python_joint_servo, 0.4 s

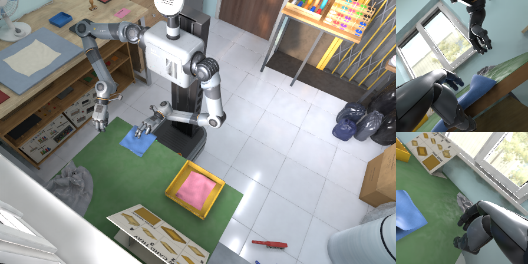R joints 41 79 -79 129 3 -39 81, 504 -148 98, 19 7 -98, 90 38 21, 25, tips 17 26 123, 25 68 124, 6 67 124, -13 40 67. L joints 8 32 -84 98 -76 -82 112, 384 12 11, 74 1 -67, -67 -1 -74, 80, tips 17 2 123, 28 -94 125, 6 -95 124, -13 -40 67. Torso joints 658. Base. Camera 894 627 1274, -48 -24 -84, -55 83 8
right.servo_j([0.723, 1.382, -1.374, 2.258, 0.052, -0.687, 1.415])
right.gripper.move(0.025)
right.move_thumb(0.017, 0.026, 0.123)
right.move_index(0.025, 0.068, 0.124)
right.move_middle(0.006, 0.067, 0.124)
right.move_ring(-0.013, 0.040, 0.067)
left.servo_j([0.146, 0.557, -1.460, 1.716, -1.323, -1.425, 1.950])
left.gripper.move(0.080)
left.move_thumb(0.017, 0.002, 0.123)
left.move_index(0.028, -0.094, 0.125)
left.move_middle(0.006, -0.095, 0.124)
left.move_ring(-0.013, -0.040, 0.067)
torso.move(0.658)
base.move(0.000, 0.000, 0.000)

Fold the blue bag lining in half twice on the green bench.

right.servo_j([0.723, 1.382, -1.374, 2.258, 0.051, -0.687, 1.415])
right.move_index(0.026, 0.068, 0.124)
right.move_middle(0.006, 0.068, 0.125)
left.servo_j([0.141, 0.560, -1.463, 1.720, -1.328, -1.429, 1.949])
left.gripper.move(0.072)
left.move_thumb(0.017, 0.000, 0.123)
left.move_index(0.027, -0.086, 0.125)
left.move_middle(0.006, -0.086, 0.124)
